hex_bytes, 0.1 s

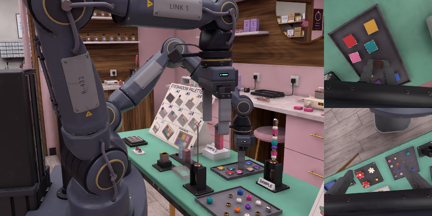R 111 158 640, 0 100 0, -12 0 99, 110. L 284 429 1066, -1 100 -1, 15 1 99, 21. Base. Camera 451, 0 19 98, 100 2 0

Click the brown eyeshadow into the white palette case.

8008008008008008000007FF8097B1800800800DB1800800800
